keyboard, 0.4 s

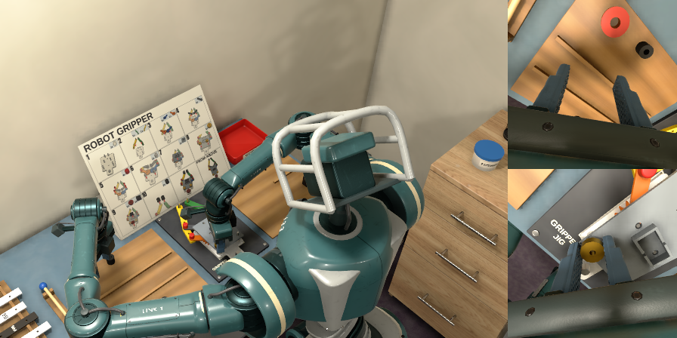R -50 1328 1027, 0 100 0, -29 0 96, 26. L -345 1277 913, 0 100 0, 30 0 95, 52. Base. Camera 1386, 2 71 70, 100 -3 0

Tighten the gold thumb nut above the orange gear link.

R> e48 x12
